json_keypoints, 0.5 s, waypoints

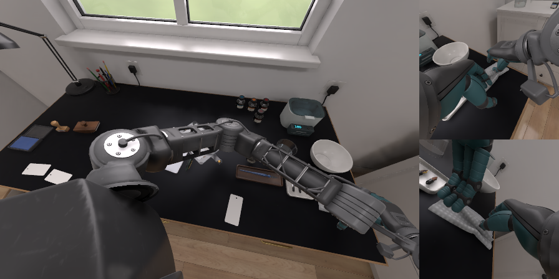R 711 -48 24, 20 4 -98, 56 82 15, 31, tips 36 56 116, 21 102 125, 4 102 126, -12 103 122. L 592 -34 72, 7 -44 -90, -87 -46 16, 34, tips 15 -22 124, 21 -72 125, 4 -72 125, -13 -72 121. Base. Camera 181 66 582, 16 52 -84, 95 -30 0
{"right": {"points": [687.4, -53.3, 141.4, 697.0, -69.2, 20.1, 725.6, -27.3, 27.7], "thumb": [36.0, 55.8, 116.1], "index": [21.4, 102.0, 125.3], "middle": [4.2, 102.0, 125.6], "ring": [-12.3, 103.0, 121.7]}, "left": {"points": [583.4, 18.3, 179.7, 567.9, -46.5, 76.2, 615.5, -21.4, 67.7], "thumb": [14.9, -22.2, 124.4], "index": [21.1, -71.7, 125.1], "middle": [3.8, -71.6, 125.0], "ring": [-12.9, -72.1, 121.4]}, "base": [0.0, 0.0, 0.000]}

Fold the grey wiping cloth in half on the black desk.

{"right": {"points": [711.6, -39.9, 170.2, 719.8, -57.9, 48.5, 751.3, -11.8, 56.9], "thumb": [40.7, 49.8, 118.9], "index": [21.4, 102.5, 125.1], "middle": [4.3, 102.2, 125.5], "ring": [-12.8, 103.4, 122.0]}, "left": {"points": [567.1, 20.4, 191.1, 551.6, -44.3, 87.6, 599.1, -19.2, 79.1], "thumb": [14.8, -21.6, 124.5], "ring": [-12.9, -72.2, 121.3]}, "base": [-0.1, 0.0, 0.000]}
